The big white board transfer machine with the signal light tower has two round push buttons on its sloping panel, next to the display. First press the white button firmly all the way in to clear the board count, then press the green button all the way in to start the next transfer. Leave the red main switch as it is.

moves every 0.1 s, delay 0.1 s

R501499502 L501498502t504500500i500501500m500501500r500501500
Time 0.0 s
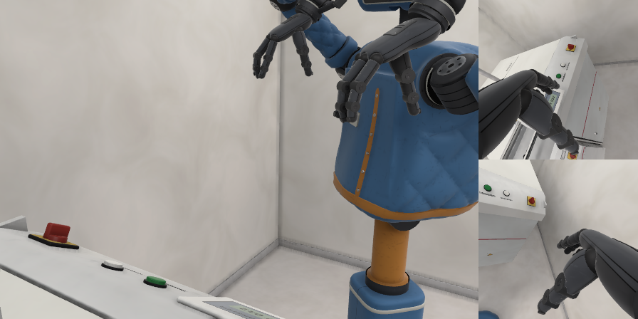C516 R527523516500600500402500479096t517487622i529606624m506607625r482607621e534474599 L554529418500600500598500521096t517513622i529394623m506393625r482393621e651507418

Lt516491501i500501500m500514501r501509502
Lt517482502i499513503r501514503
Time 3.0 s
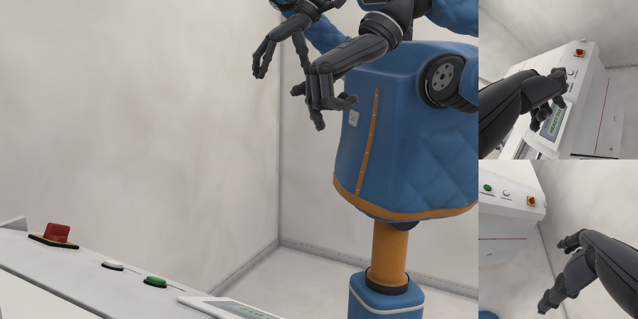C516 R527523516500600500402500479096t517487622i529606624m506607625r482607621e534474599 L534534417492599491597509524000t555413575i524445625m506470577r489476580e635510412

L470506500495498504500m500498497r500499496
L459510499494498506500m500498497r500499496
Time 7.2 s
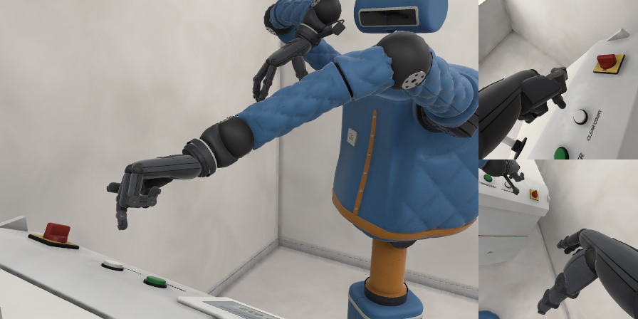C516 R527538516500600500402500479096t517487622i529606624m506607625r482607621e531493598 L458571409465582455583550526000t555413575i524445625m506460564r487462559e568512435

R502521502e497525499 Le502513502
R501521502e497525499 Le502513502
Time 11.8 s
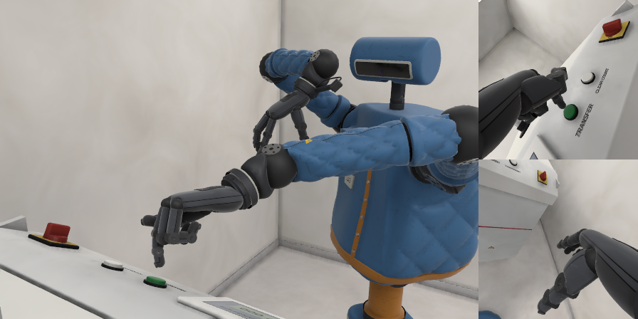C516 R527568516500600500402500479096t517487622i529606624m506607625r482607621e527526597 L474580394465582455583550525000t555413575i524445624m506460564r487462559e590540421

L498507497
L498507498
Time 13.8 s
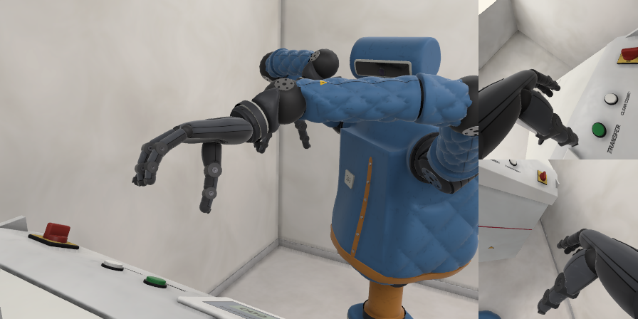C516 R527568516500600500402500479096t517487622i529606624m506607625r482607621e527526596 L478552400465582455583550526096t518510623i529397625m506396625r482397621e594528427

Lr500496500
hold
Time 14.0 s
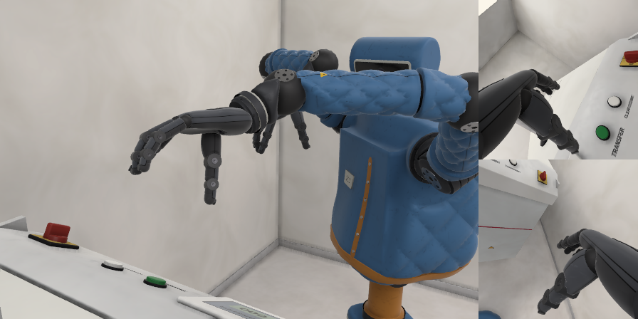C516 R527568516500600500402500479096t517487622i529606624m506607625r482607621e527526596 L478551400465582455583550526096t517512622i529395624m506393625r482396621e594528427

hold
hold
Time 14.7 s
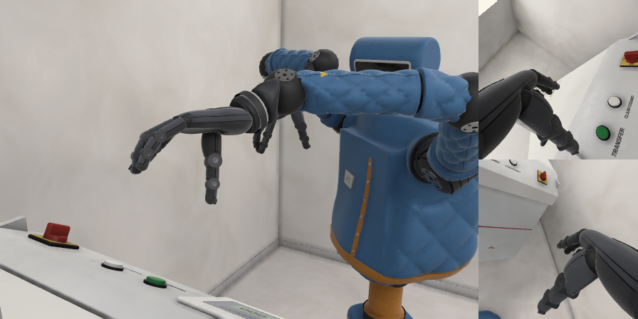C516 R527568516500600500402500479096t517487622i529606624m506607625r482607621e527526597 L478551400465582454583550526096t517513622i529395624m506393625r482393621e594528427

hold
hold
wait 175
done
